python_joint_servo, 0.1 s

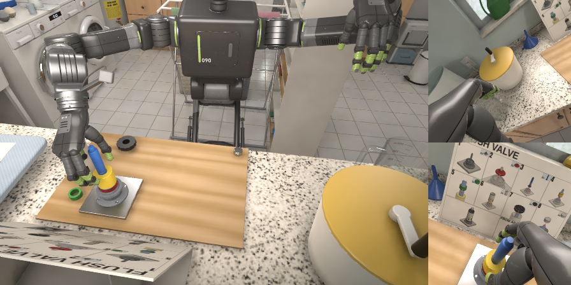R joints 100 50 -79 84 -105 65 -128, 646 -254 121, 5 32 -95, 98 -18 0, 58, tips 15 10 124, 24 83 125, 6 83 126, -10 40 66, -22 39 58. L joints 123 64 -65 106 -91 106 -139, 430 319 306, 0 0 -100, -100 0 0, 96, tips 15 12 123, 21 -106 124, 4 -106 125, -13 -107 122, -28 -104 102. Torso joints 205. Camera 1012 11 555, -73 -1 -68, -3 100 1
right.servo_j([1.750, 0.870, -1.380, 1.462, -1.825, 1.136, -2.228])
right.gripper.move(0.058)
right.move_thumb(0.015, 0.010, 0.124)
right.move_index(0.024, 0.083, 0.125)
right.move_middle(0.006, 0.083, 0.126)
right.move_ring(-0.010, 0.040, 0.066)
right.move_little(-0.022, 0.039, 0.058)
left.servo_j([2.153, 1.117, -1.131, 1.854, -1.580, 1.849, -2.425])
left.gripper.move(0.096)
left.move_thumb(0.015, 0.012, 0.123)
left.move_index(0.021, -0.106, 0.124)
left.move_middle(0.004, -0.106, 0.125)
left.move_ring(-0.013, -0.107, 0.122)
left.move_little(-0.028, -0.104, 0.102)
torso.move(0.205)

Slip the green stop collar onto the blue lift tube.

right.servo_j([1.827, 0.840, -1.349, 1.412, -1.781, 1.224, -2.263])
right.move_thumb(0.015, 0.011, 0.124)
right.move_ring(-0.010, 0.041, 0.066)
right.move_little(-0.022, 0.039, 0.059)
